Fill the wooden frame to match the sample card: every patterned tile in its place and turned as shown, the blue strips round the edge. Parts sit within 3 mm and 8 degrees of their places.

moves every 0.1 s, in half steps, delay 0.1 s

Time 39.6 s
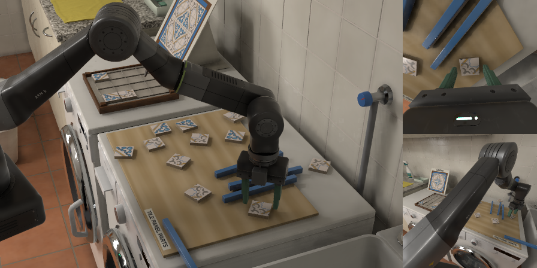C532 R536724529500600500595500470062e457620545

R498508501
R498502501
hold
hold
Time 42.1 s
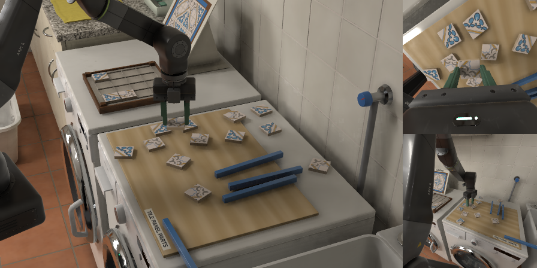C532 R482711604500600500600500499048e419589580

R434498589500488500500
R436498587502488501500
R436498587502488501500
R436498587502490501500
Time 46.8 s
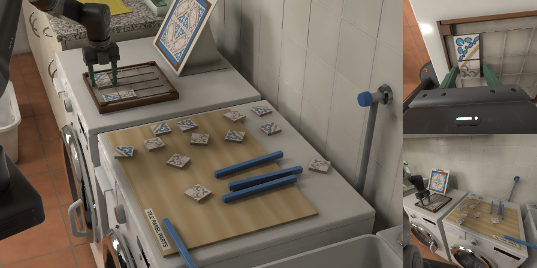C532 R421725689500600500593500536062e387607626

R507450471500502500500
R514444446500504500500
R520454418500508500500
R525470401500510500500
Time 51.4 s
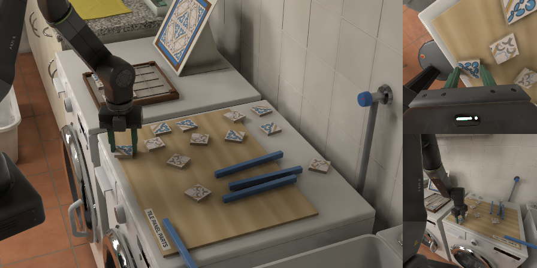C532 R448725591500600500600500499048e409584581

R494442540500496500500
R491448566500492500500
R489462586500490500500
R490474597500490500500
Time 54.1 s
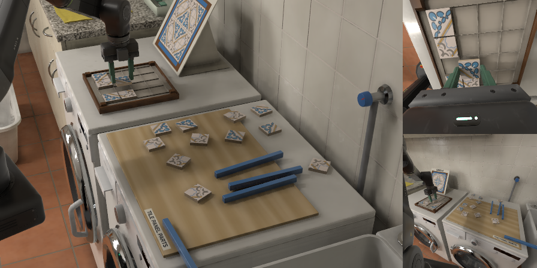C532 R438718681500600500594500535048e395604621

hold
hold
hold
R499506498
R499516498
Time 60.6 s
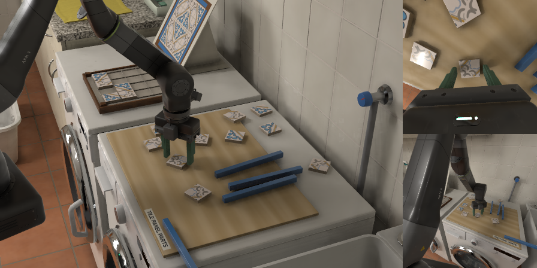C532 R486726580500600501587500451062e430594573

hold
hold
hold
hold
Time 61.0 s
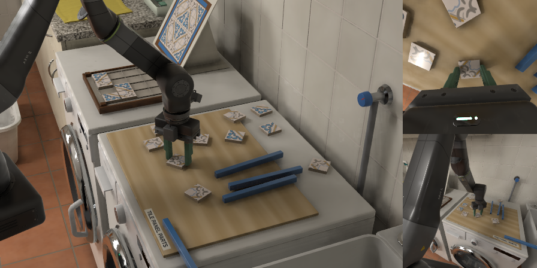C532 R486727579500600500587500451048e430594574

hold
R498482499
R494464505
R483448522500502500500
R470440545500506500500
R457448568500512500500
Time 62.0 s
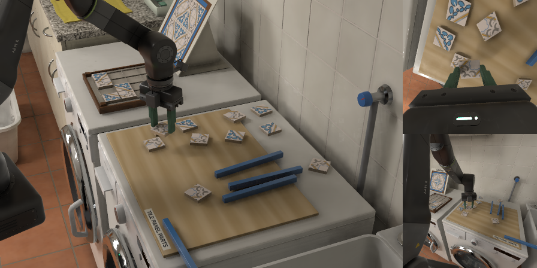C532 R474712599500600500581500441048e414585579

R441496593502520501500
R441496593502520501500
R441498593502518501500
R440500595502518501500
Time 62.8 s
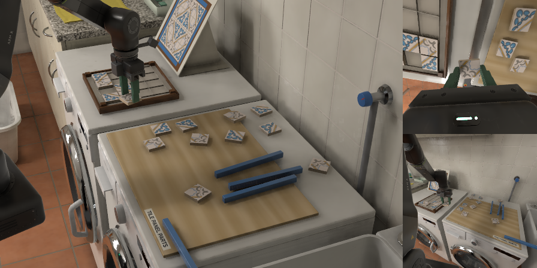C532 R447711641501600500560500420048e398587597

R441502593500520500500
R441506593502518501500
R444510590502518501500
R452516575502518501500
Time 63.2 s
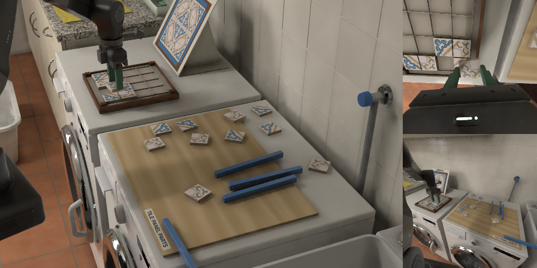C532 R434712663500600499548499412048e392591608

R462522557502516501500
R477522535502512501500
R489518516
R497510503502502501500
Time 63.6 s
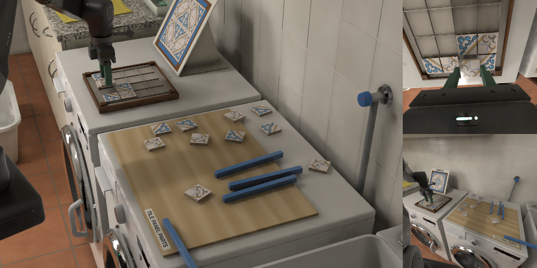C532 R426717676500600500537500407048e388597617

hold
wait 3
R501498496
R504496495
hold
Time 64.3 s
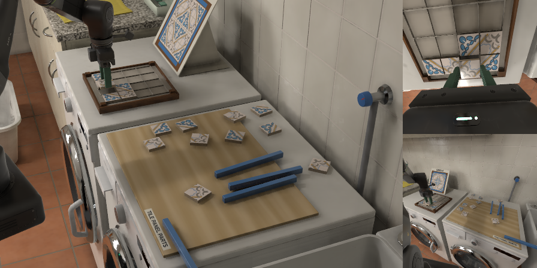C532 R425718677500600500536500407048e389598618

hold
R499498498
hold
R499502498
R499510498
R499516498
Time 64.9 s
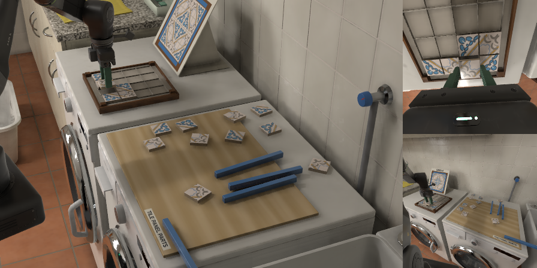C532 R426718677500600500536500407048e389598618

R501518498
R501516498
R501512498
R499508496
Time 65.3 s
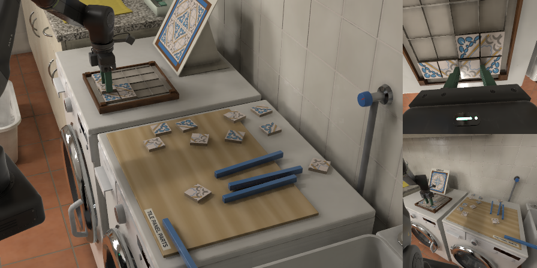C532 R426723677500600500536500407048e389600619

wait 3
R501498498500500500514
hold
hold
R499498498
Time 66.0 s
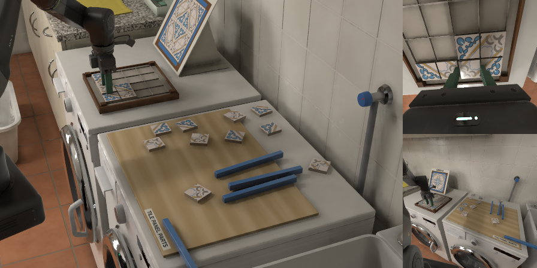C532 R426724677500600500536500407048e390601620

hold
hold
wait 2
R501484498
R502468492
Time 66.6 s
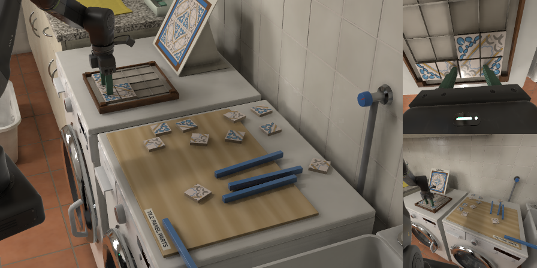C532 R426724677500600500536500407062e390601620

R513454470
R529450446
R541460425500498500500
R547474412
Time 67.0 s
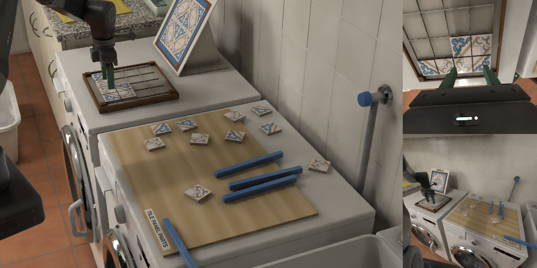C532 R429715671500600500536500407062e390595613

R550484404500498500500
R550490402
R552494403498498499500
R551496405499498498500
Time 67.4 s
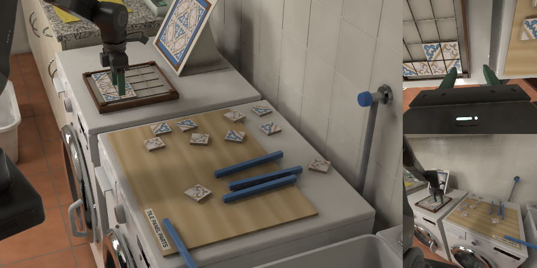C532 R440711651499600501538501407062e395588602

R551498405499496498500
R551498405
R551502405500498500500
R550504404
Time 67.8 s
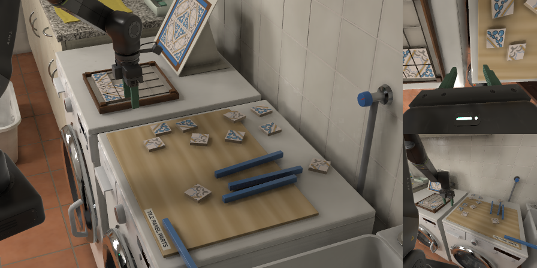C532 R452711630500600500540500408062e401585592

R550508404498498499500
R547514407498498499500
R539520424500498500500
R530524442
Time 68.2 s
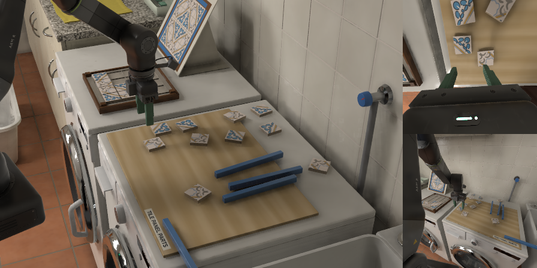C532 R463713609500600500541500409062e409584584

R519524464498498499500
R507520483
R499510496
hold
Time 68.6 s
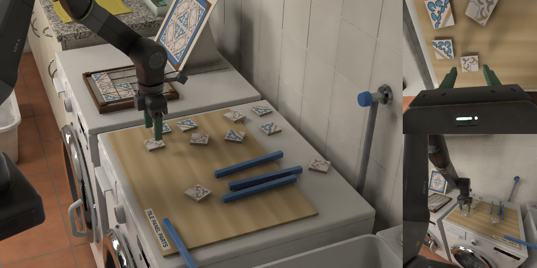C532 R468719601499600500542500409062e415587582

R498498499
hold
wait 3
R498500501
hold
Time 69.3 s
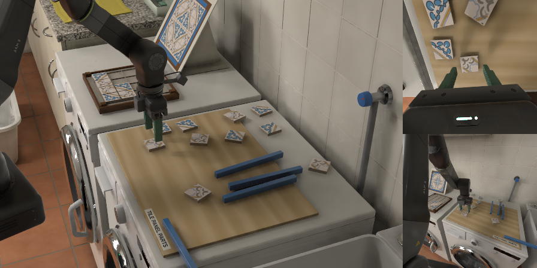C532 R468719600500600500542500409062e415587582

hold
hold
R498508499
R498518499
R498526499
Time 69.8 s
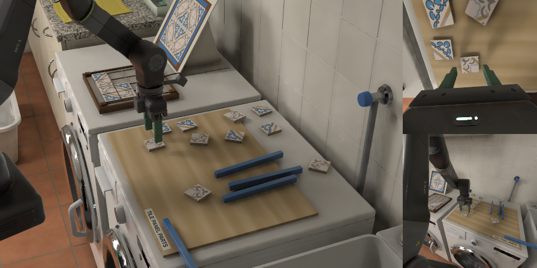C532 R468720601500600500542500409062e415587583

R498530499
R498524499
R498516499501500498478
R499508498
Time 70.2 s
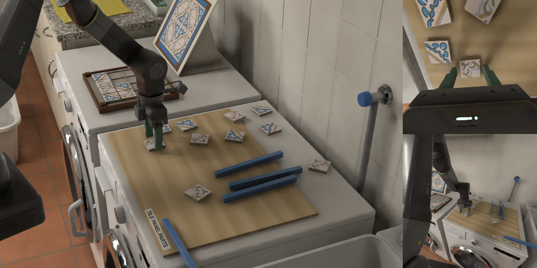C532 R468726601500600500542500409062e419591585

hold
hold
hold
hold
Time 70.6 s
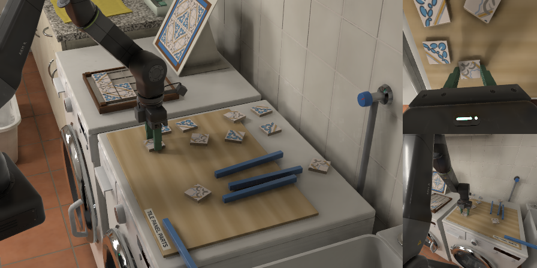C532 R468727601500600500542500409048e419591585

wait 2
R498484499
R497466503
R489448524
R480438546
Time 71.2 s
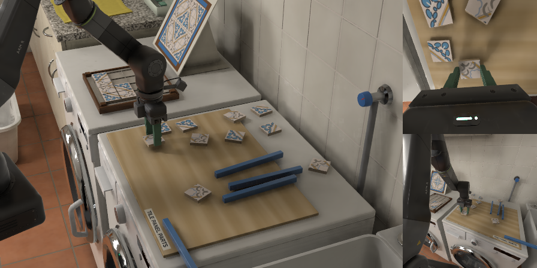C532 R468722602500600500542500409048e417589584

R470446572
R465464590499502502500
R462478599
R461488601502502501500
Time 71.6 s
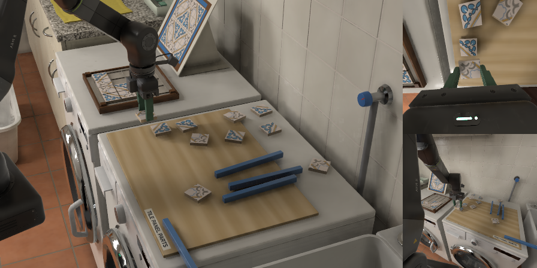C532 R461712619500600499541499409048e407585587

R459494601
R459496601502502501500
R459496601
R461498601500502500500
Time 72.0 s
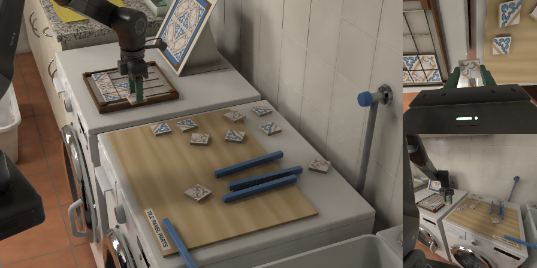C532 R453711642500600500540500408048e402588597

R461500601
R461500601502502501500
R461498601
R461498601502502501500
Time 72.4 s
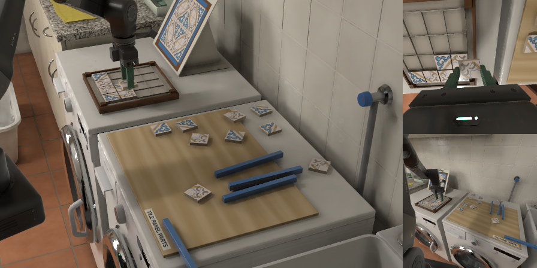C532 R444711665500600499539499408048e398594608

R461500601
R462502599502502501500
R461506597
R461510595500502500500
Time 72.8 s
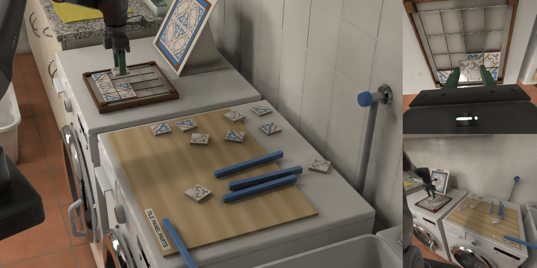C532 R435712688500600500537500407048e393602620

R469518583
R477522564502502499500
R485522535
R493518515
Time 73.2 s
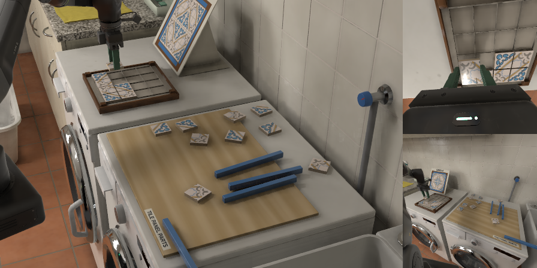C532 R429716705500600500536499407048e390614631

hold
R498500499
hold
hold
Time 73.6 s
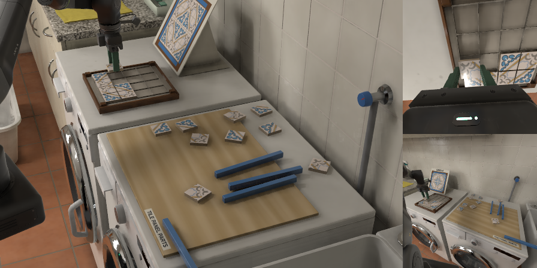C532 R428718706500600500536500407048e390616633

hold
hold
R501498496
R504496495
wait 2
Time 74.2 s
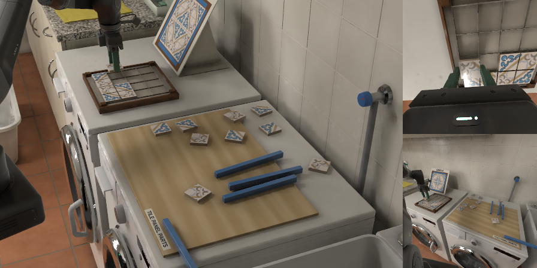C532 R429718706500600500536500407048e390616633

R499498498
hold
R499502498
R499510498
R499518498
R499524498
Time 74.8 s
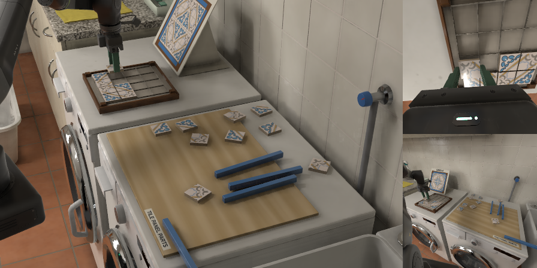C532 R429719706500600500536500407048e390617633

R499522498
R501514498
R501508498
hold
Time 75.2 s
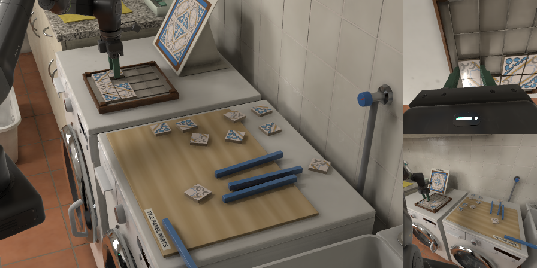C532 R428724706500600500536500407048e390619634

hold
hold
R499500498500500500514
hold
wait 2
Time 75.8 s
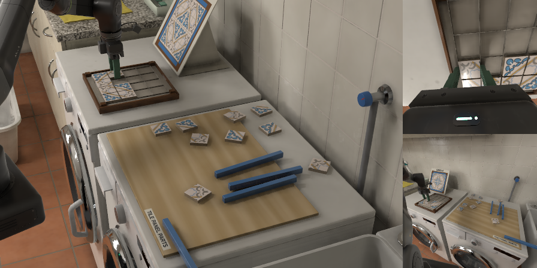C532 R428725706500600500536500407055e391619635

hold
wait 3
R501482498
R504466495
R521450479500502500500
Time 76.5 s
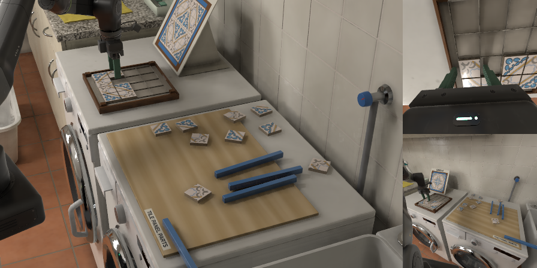C532 R429723706500600500536500407062e390619634

R539444461500504500500
R560454445501506496500
R574470433502506494500
R583482427502508494500
